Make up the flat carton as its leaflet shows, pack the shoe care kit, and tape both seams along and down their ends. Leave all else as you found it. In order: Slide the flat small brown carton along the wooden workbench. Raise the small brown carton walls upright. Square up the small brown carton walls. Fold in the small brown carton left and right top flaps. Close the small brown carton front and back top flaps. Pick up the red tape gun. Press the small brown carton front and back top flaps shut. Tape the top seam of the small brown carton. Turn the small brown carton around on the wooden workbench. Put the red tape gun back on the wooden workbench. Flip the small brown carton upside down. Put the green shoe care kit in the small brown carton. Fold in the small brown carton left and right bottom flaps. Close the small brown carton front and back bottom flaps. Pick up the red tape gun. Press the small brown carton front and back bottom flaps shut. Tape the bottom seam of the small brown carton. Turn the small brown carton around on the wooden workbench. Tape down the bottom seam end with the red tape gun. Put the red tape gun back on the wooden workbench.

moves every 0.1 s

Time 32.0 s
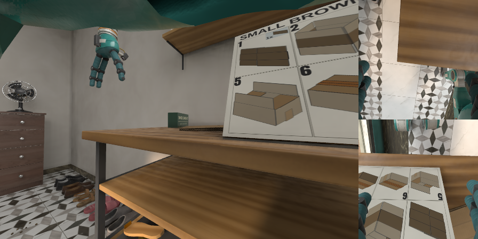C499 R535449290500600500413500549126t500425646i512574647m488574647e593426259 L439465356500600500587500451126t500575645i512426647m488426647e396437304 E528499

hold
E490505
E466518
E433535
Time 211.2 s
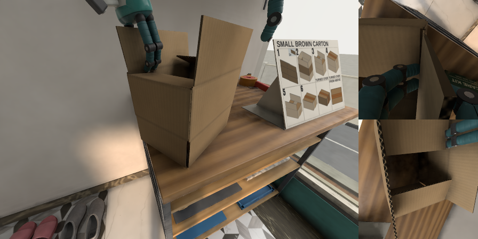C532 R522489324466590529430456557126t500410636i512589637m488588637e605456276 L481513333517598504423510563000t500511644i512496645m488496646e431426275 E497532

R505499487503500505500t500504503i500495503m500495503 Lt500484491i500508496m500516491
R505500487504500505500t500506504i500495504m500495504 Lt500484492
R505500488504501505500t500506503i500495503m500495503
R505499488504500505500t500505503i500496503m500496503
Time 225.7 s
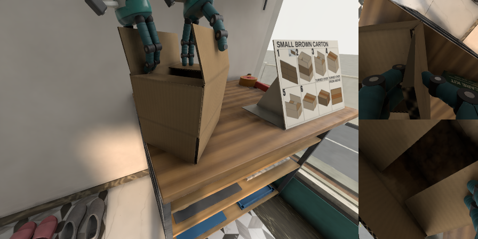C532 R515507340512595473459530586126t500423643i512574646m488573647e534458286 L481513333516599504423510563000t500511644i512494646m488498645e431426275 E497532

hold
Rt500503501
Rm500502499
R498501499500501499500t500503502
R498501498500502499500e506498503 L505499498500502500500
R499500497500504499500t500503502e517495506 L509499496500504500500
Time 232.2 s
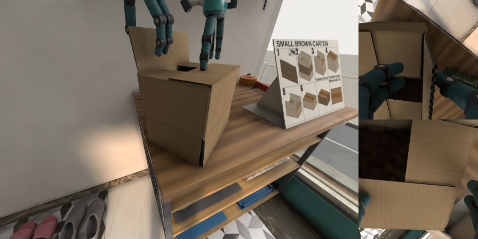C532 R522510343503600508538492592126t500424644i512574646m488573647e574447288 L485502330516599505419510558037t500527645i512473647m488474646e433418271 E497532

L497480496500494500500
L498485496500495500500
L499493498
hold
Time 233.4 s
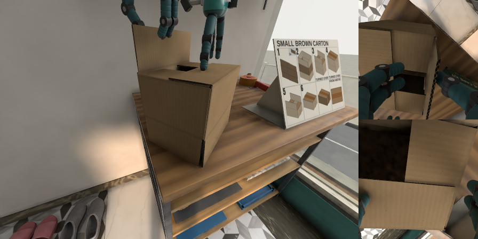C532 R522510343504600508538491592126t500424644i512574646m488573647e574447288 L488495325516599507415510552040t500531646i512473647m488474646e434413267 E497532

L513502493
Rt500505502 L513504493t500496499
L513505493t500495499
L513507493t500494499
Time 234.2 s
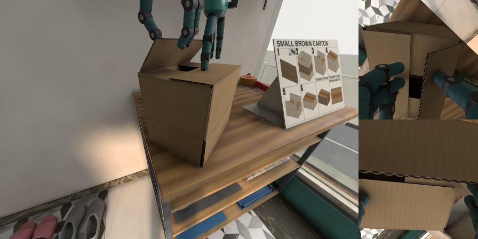C532 R522510343504600508537491592126t500423644i512574646m488573647e574447288 L497500320515599507415509552039t500530646i512473647m488474646e440412267 E497532

L510513496t500492498
L509514496t500492498
L509515496t500492499
L509517497
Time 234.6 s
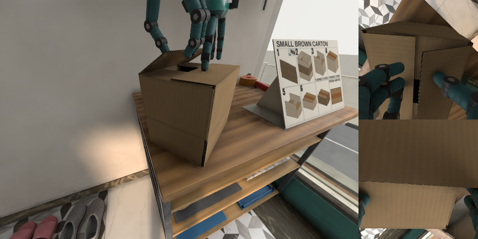C532 R523510343504600507539492592126t500424644i512571647m488573647e574447288 L500504318515599508415508552038t500529645i512473647m488474646e443412268 E497532

L507518498t500491499
L506516499t500491499
L504513498
L502511499
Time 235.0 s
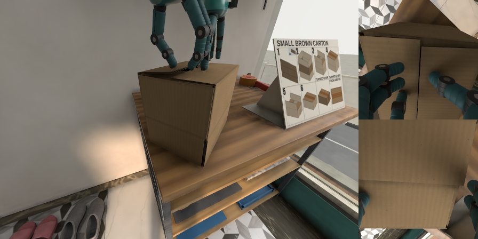C532 R522510343504600508538491592126t500424644i512574646m488573647e574447288 L502508318515599507415509552032t500522645i512473647m488474646e445414269 E497532

L501510499t500498500
Lt500500501
Lt500501500
Lt500503501
Rt500504501 Lt500503501
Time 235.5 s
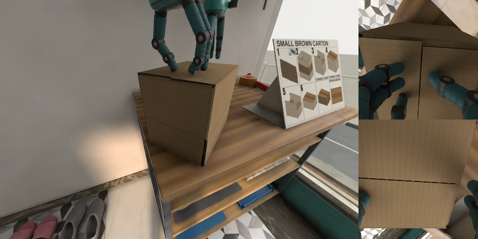C532 R522510343504600508538491592126t500424644i512574646m488573647e574447288 L502510317516599507415510552032t500523645i512473647m488474646e445415269 E497532

R500503500t500511502i500493500m500494499 L500500500t500504501
R501497500t500516502i500487500m500489500 L500491500t500505501
R503489501i500488500m500489500e501490496 L500481501t500505501
R503484500t500512501i500489500m500489500 L499477501t500504501
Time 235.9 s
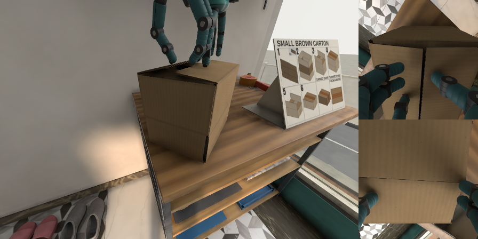C532 R523506343504599510538489592108t500437645i512562647m488561647e574446287 L502504317516598507415510552037t500527646i512473647m488474646e445414268 E497532

R504482498t500508500i500488500m500489500 L499477501
R506481497t500506500i500501500m500489500 L499480500
R507476497t500506500m500489500 L500478499
R507474496t500507500m500496500 L500477499t500499499
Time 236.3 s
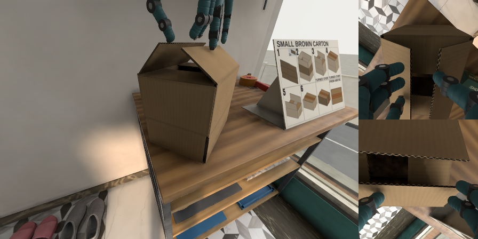C532 R525497342505599510539488592092t500445645i512560647m488548647e576441285 L502495317516598507415510552038t500529646i512473647m488474646e443410265 E497532

R511477492500498499500t500508500m500496500 L500477500
R521485483500492496500t500508500m500496500 L500478501
R529493477500487494500t500499501i500497501m500498500e530488486 L500483501
R532496474499485494500t500510500i500486501m500489499 L500491500
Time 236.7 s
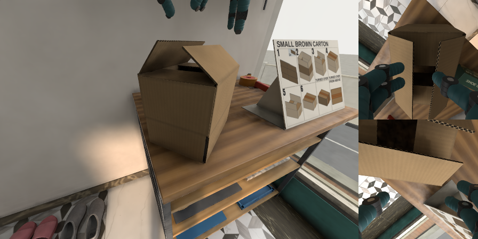C532 R535491334509599512525486596084t500451646i512559647m488545647e585436280 L502486317516598507415510552037t500528645i512473647m488474646e442407262 E497532

R531497473499485494500t500500499i500495500m500498500 L500498500
R531497474499485494500t500500499i500490499
R530497475499486494500t500498500i500491499
R531496474498486493500i500496500m500502500
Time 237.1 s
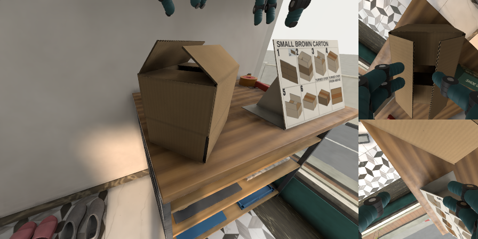C532 R548489322515598514502485599075t500453645i512546647m488542647e599433272 L502486317516598507415510552037t500528645i512473647m488474646e442407262 E497532

R531495475499485493500t500503500i500496500
R530494476499485493500t500509500i500493500m500493500
R530494476499485493500t500501500i500499500m500501500e524495476
R530495475499486494500t500499500i500499500
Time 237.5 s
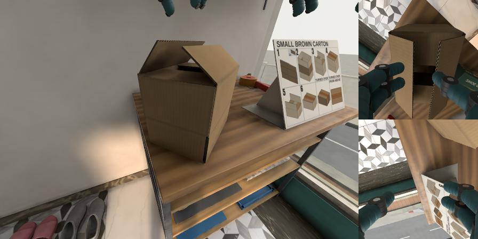C532 R562487312522596518478487597068t500457646i512543647m488541647e611432262 L502486317516598507415510552037t500528645i512473647m488474646e442407262 E497532

R530495474499486494500i500501500
R531495474498485493500t500499500
R531495474499485493500
R531495474499486494500
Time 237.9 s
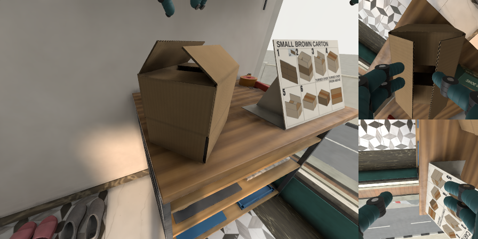C532 R575484300526594523456491589071t500456645i512543647m488543647e622432249 L502486317516598507415510552037t500528645i512473647m488474646e442407262 E497532

R530495475499486494500 L500500500
R529494475499485493500
R529494475499485493500
R530494475499486494500
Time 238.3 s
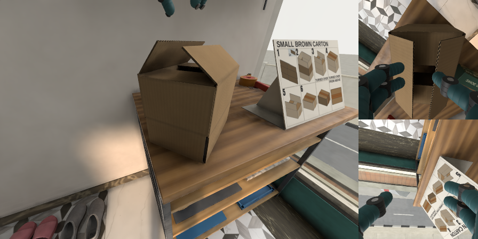C532 R588482289529591528436497577071t500456645i512543647m488543647e631435232 L502486317516598507415510552037t500528645i512473647m488474646e442407262 E497532

R525496479499488495500
R513498488499493497500
hold
R500500501
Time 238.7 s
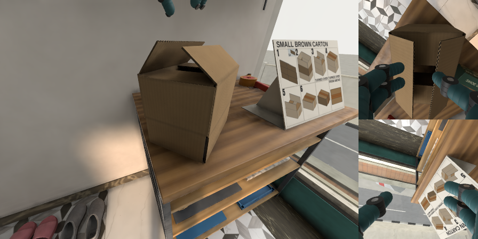C532 R593481285530591530430500571071t500456646i512543647m488543647e634438222 L502486317516598507415510552037t500528645i512473647m488474646e442407262 E497532

hold
hold
B500498502
B500495506
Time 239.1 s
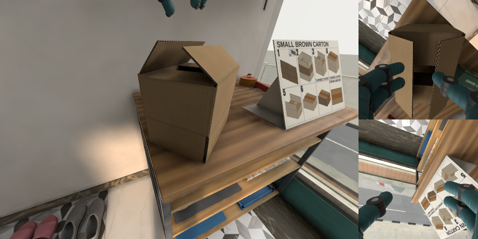C532 R593480285530591530430500571071t500456646i512543647m488543647e634438222 L502486317516598507415510552037t500528645i512473647m488474646e442407262 E497532

B500492509
B500489512
B500486515
B500483518
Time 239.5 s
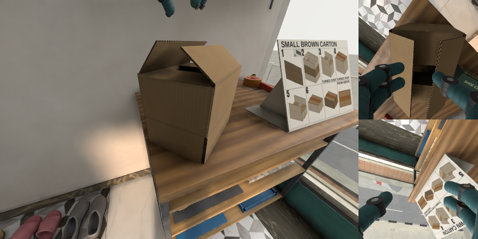C532 R593481285530591530430500571071t500456645i512543647m488543647e634438221 L502486317516598507415510552037t500528645i512473647m488474646e442407263 E497532

B501480521
B501478523
B501476526
B500474528
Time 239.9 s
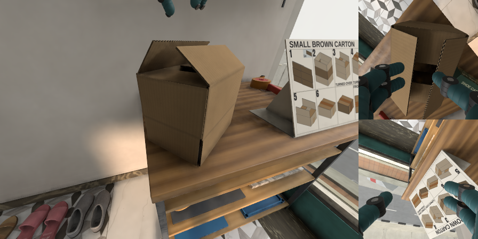C532 R593481285530591530430500571071t500456645i512543647m488543647e633438221 L502486317516598507415510552037t500528645i512473647m488474646e441407263 E497532

B500471531
B501469533
B502468535
B501466537
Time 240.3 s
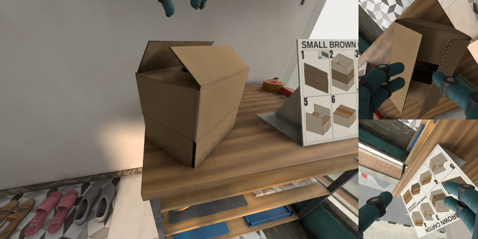C532 R593481285530591530430500571071t500456645i512543647m488543647e633438220 L502486317516598507415510552037t500528645i512473647m488474646e441407263 E497532

B501465539
B501463540
B502462540
B502462541
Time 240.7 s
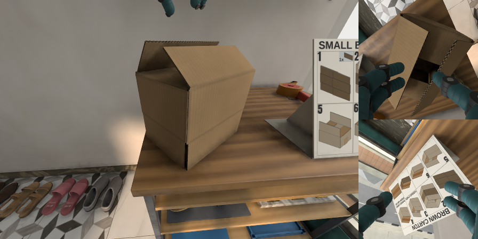C532 R593481285530591530430500571071t500456645i512543647m488543647e632438220 L502486317516598507415510552037t500528645i512473647m488474646e441407263 E497532

B502461543
B501461543
B501460543
R500500500 B501460543
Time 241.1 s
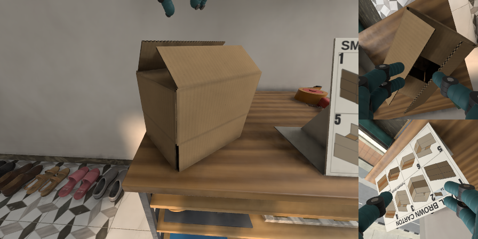C532 R593481285530591530430500571071t500456646i512543647m488543647e632438220 L502486317516598507415510552037t500528645i512473647m488474646e441407263 E497532

B502461542
B502461542
B502462541
B501463540
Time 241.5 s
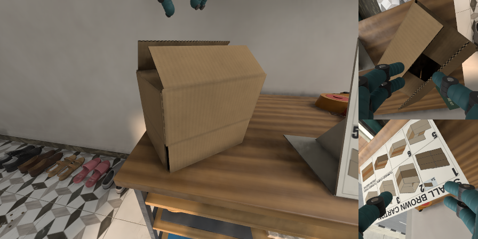C532 R593481285530591530430500571071t500456645i512543647m488543647e632438220 L502486317516598507415510552037t500528645i512473647m488474646e441407263 E497532

B501464539
B501466538
B501467536
B501469534
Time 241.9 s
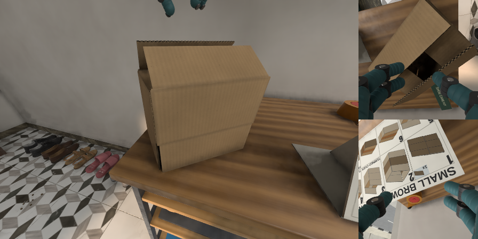C532 R593481285530591530430500571071t500456645i512543647m488543647e633438221 L502486317516598507415510552037t500528645i512473647m488474646e441407263 E497532

B501471531
B501472529
B501474527
B501477525
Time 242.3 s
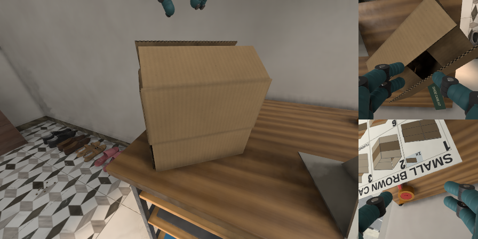C532 R593481285530591530430500571071t500456645i512543647m488543647e633438221 L502486317516598507415510552037t500528645i512473647m488474646e441407263 E497532

B500480522
B500483519
B500485516
B500488513
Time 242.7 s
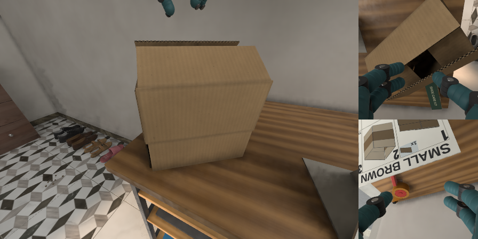C532 R593481285530591530430500571071t500456645i512543647m488543647e634438222 L502486317516598507415510552037t500528645i512473647m488474646e441407263 E497532

B500491510
B500494507
B500497504
hold
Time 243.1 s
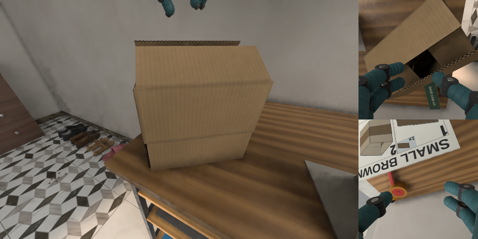C532 R593481285530591530430500571071t500456645i512543647m488543647e634438222 L502486317516599507415510552037t500528645i512473647m488474646e442407262 E497532

hold
hold
hold
R513502505
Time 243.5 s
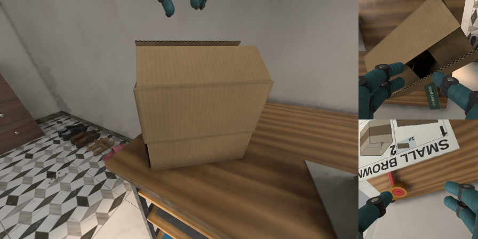C532 R594481285530591530430500571071t500456645i512543647m488543647e634438222 L502486317516598507415510552037t500528645i512473647m488474646e442407262 E497532

R526503509500501500500
R532504510500502501500
R532504509500502501500
R531504509
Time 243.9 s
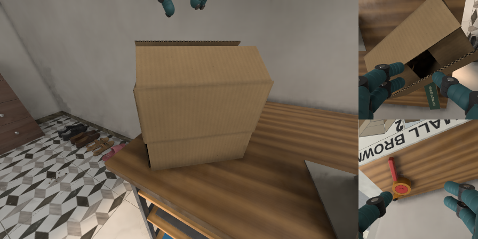C532 R605482289530591529431500573071t500456645i512543647m488543647e636441216 L502486317516598507415510552037t500528645i512473647m488474646e442407262 E497532

R531504510499501500500
R531504510499502500500
R531504509
R530504509501501500500
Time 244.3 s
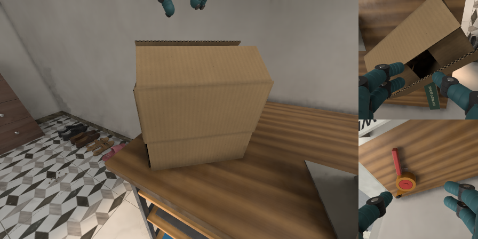C532 R621484293530592527433500574071t500456645i512543647m488543647e636442212 L502486317516598507415510552037t500528645i512473647m488474646e442407262 E497532

R531505509500501500500
R530513507498501501500
R529522505497501503500
R528527504497500504500
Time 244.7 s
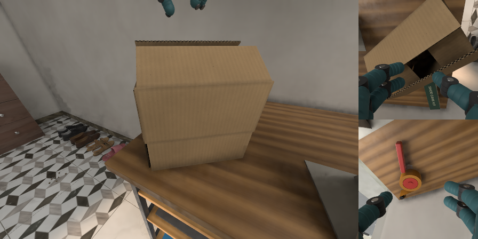C532 R634491296527593524434500575071t500456645i512543647m488543647e637442210 L502486317516598507415510552037t500528645i512473647m488474646e442407262 E497532

R527528504497500504500
R527527504497500503500
R527527503497500503500
R528527503497500504500
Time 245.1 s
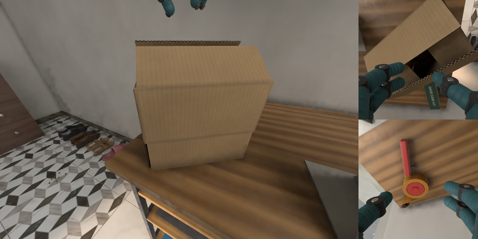C532 R646503297522596519434500575071t500456645i512543647m488544647e637443211 L502486317516598507415510552037t500528645i512473647m488474646e442407262 E497532

R527524504497500503500
R517515503499500502500
hold
hold
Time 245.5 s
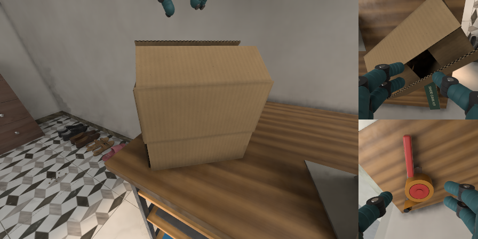C532 R651509298519597517434500575071t500456646i512543647m488543647e637443214 L502486317516598507415510552037t500528645i512473647m488474646e442407262 E497532

hold
hold
hold
R506512500498500501500
R513523500497500503500
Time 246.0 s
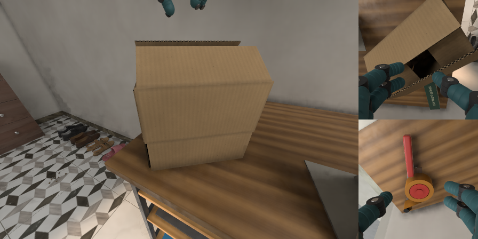C532 R652511298519597516434500575071t500456646i512543647m488544647e637444215 L502486317516598507415510552037t500528645i512473647m488474646e442407262 E497532

R516527501497500504500
R516526502497500503500
R516527503497500503500
R515528503497500503500
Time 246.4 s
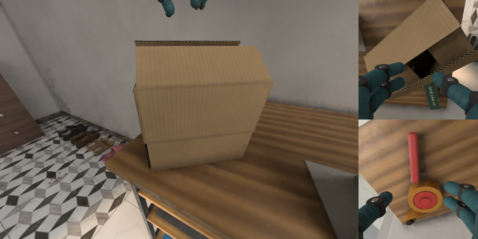C532 R659522299513598511434500575071t500456646i512543647m488544647e637445221 L502486317516598507415510552037t500528645i512473647m488474646e442407262 E497532

R515527504497500503500
R514524503498500503500e497506520
R509514502499500502500
R503504501
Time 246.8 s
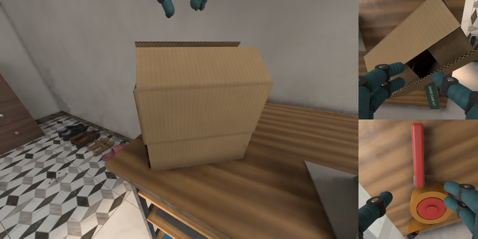C532 R665532300509599508434500575071t500456646i512543647m488544647e636448229 L502486317516598507415510552037t500528645i512473647m488474646e442408262 E497532

hold
hold
R501507501500500500500
R502515502499500501500
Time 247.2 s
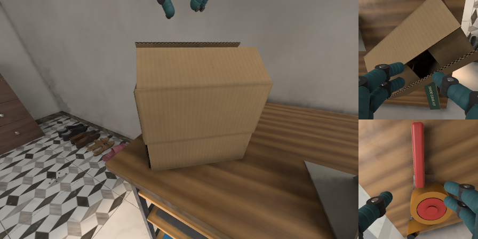C532 R665534300509599508434500575071t500456646i512543647m488544647e636449230 L502487317516598507415510552037t500528645i512473647m488474646e442408262 E497532

R503519503498501501500
R503519503499501501500
R502520503499500501500
R502520502499500501500
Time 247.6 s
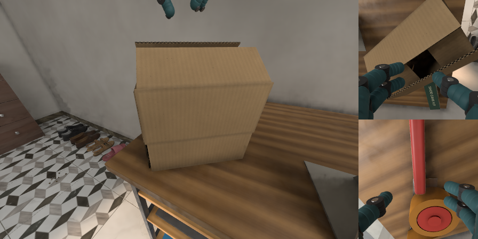C532 R666543301507600506434500575071t500456645i512543647m488544647e635453235 L502487317516598507415510552037t500528645i512473647m488474646e442408262 E497532

R501519502e497506511
R500518501
R499517501
R500515500
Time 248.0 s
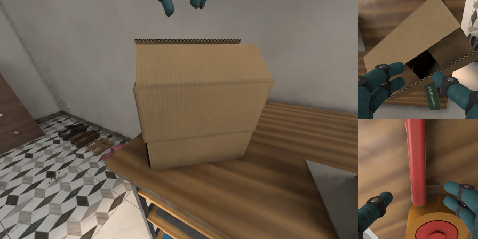C532 R666549302507600505434500575071t500456645i512543647m488544647e634455239 L502485317516598507415510552037t500528645i512473647m488474646e442407262 E497532

R500518499
R500517500
R500510501
R500503500
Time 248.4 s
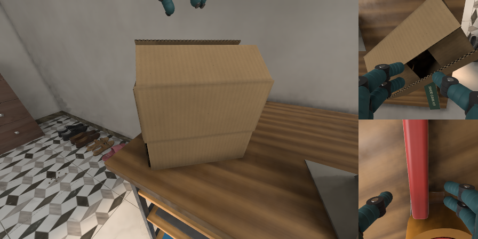C532 R666556302507600505434500575071t500456646i512543647m488544647e633458242 L502486317516598507415510552037t500528645i512473647m488474646e442407262 E497532

hold
hold
Rt500504500i500496500m500496500
Rt500505500i500495500m500495500
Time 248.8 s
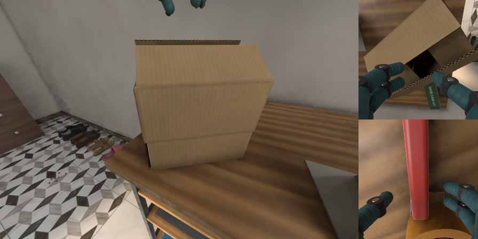C532 R666556301507600505434500575067t500457646i512542647m488542647e634458242 L502486317516598507415510552037t500528645i512473647m488474646e442407262 E497532

Rt500505500i500495500
Rt500505500i500495500m500495500
Rt500505500i500495500m500495500
Rt500505500i500495500m500495500
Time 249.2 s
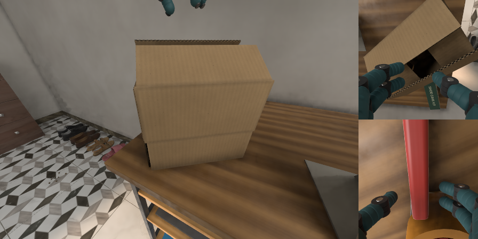C532 R666556301507600505434500575057t500463646i512536647m488537647e634458242 L502486317516598507415510552037t500528645i512473647m488474646e442407262 E497532

Rt500505500i500495500m500495500
Rt500505500i500495500m500495500
Rt500505500i500495500m500495500
Rt500505500i500495500m500495500
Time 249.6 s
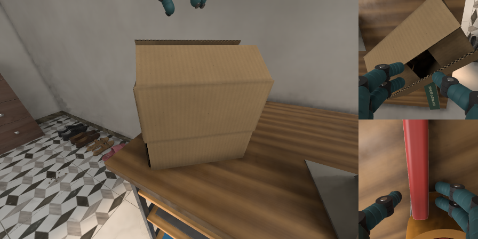C532 R666556301507600505434500575044t500469646i512530647m488531647e634458242 L502486317516598507415510552037t500528645i512473647m488474646e442407262 E497532

Rt500505500i500495500m500494500
Rt500505500i500494500m500494500
Rt500505500i500494500m500494500
Rt500505500i500494500m500494500
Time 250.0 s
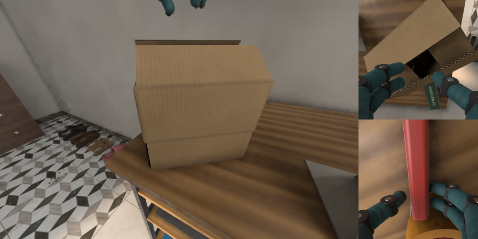C532 R666556301507600505434500575031t500475646i512523647m488524647e634458242 L502486317516598507415510552037t500528645i512473647m488474646e442407262 E497532

Rt500505500i500494500m500494500
Rt500505500i500494500m500494500
Rt500505500i500494500m500494500
Rt500505500i500500499m500499500
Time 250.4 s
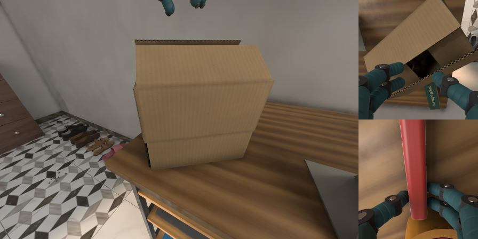C532 R666556302507600505434500575020t500481646i512518647m488518647e634458242 L502486317516598507415510552037t500528645i512473647m488474646e442407262 E497532

Rt500501500i500498500m500498500
Rt500510496i500491497m500491497
Rt500520490i500482493m500482492
Rt500527485i500477489m500476489
Ri500478490m500478490
hold
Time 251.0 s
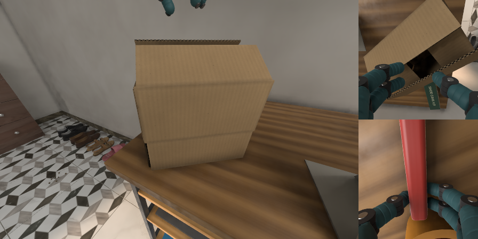C532 R666556301507600505434500575016t500483645i512516646m488516646e633458242 L502486317516599507415510552037t500528645i512473647m488474646e442407262 E497532

Rt500526487
Rm500478490
hold
R500498500
R499494500
R499488500
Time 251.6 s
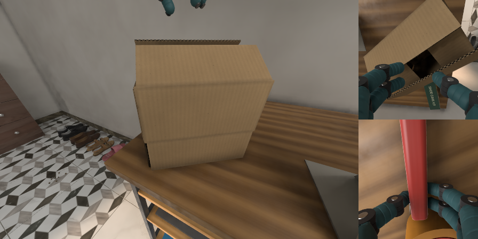C532 R666555301507600505434500575016t500484645i512516646m488517646e634458241 L502486317516599507415510552037t500528645i512473647m488474646e442407262 E497532

R500484501
R500483501
R499482500
R499483500
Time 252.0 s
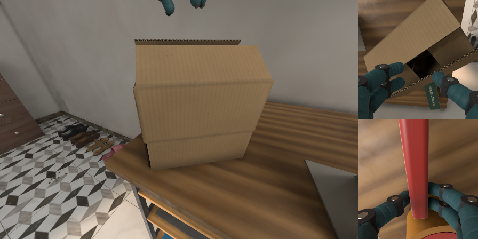C532 R666548302506600505434501575016t500484645i512516646m488517647e634455239 L502486317516599507415510552037t500528645i512473647m488474646e442407262 E497532

R500489500
R500496500501501500500
hold
hold
